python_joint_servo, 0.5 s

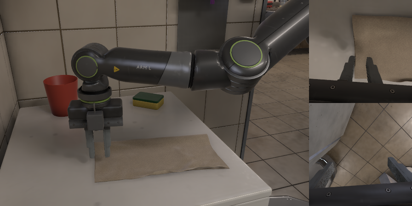R joints 22 57 58 52 -92 -21, 470 -640 24, 0 0 -100, 0 -100 0, 110. L joints 31 53 51 45 -94 -78, 514 627 36, 0 0 -100, -82 -57 0, 23. Torso joints 752. Camera 156 1046 386, 42 -82 -39, -89 -46 0
right.servo_j([0.380, 0.989, 1.007, 0.911, -1.608, -0.371])
right.gripper.move(0.110)
left.servo_j([0.543, 0.919, 0.882, 0.790, -1.634, -1.363])
left.gripper.move(0.023)
torso.move(0.752)

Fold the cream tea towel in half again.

right.servo_j([0.381, 0.988, 1.007, 0.910, -1.608, -0.370])
left.servo_j([0.542, 0.888, 0.823, 0.769, -1.579, -1.378])
